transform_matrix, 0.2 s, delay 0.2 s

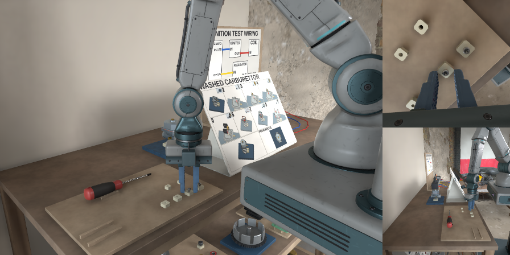R 339 224 33, 0 0 -100, -59 -81 0, 21. Base. Camera -223 633 407, 77 -57 -30, -60 -80 0
matrix: 0.806 -0.592 -0.005 0.339 -0.592 -0.806 0.001 0.224 -0.004 0.002 -1.000 0.033; gripper: 0.021
base: 0.000 0.000 0.000

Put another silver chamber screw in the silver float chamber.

matrix: 0.806 -0.592 -0.004 0.339 -0.592 -0.806 0.002 0.224 -0.004 0.001 -1.000 0.033; gripper: 0.000
